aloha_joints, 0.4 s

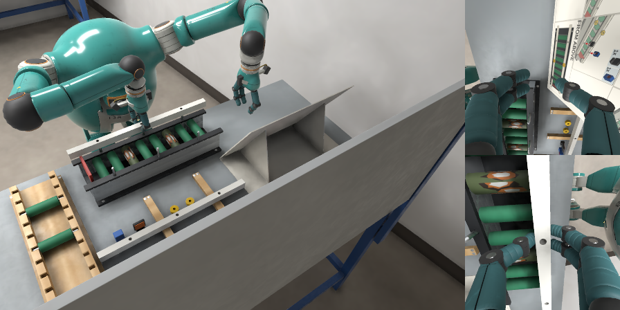R joints 131 48 -73 120 -65 88 101, 336 -11 128, -5 0 -100, -100 1 5, 14, tips 0 -16 145, 12 15 146, -12 15 146. L joints 141 87 -97 100 -66 96 41, 486 307 184, -1 0 -100, 100 0 -1, 35, tips 0 27 145, 12 -26 147, -12 -26 147. Torso joints 387. Base. Camera 1207 -290 984, -52 40 -75, 56 82 5
[2.464, 1.517, -1.697, 1.746, -1.145, 1.672, 0.713, 0.28, 0.000, 0.027, 0.145, 0.012, -0.026, 0.147, -0.012, -0.026, 0.147, 2.282, 0.836, -1.276, 2.087, -1.139, 1.537, 1.770, 0.11, 0.000, -0.016, 0.145, 0.012, 0.015, 0.146, -0.012, 0.015, 0.146, 0.387, 0.000, 0.000, 0.000]

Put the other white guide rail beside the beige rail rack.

[2.463, 1.516, -1.697, 1.745, -1.146, 1.672, 0.713, 0.28, 0.000, 0.027, 0.145, 0.012, -0.025, 0.147, -0.012, -0.026, 0.146, 2.319, 0.859, -1.234, 2.001, -1.078, 1.614, 1.698, 0.00, 0.000, 0.009, 0.132, 0.012, -0.006, 0.137, -0.012, -0.004, 0.138, 0.387, 0.000, 0.000, 0.000]
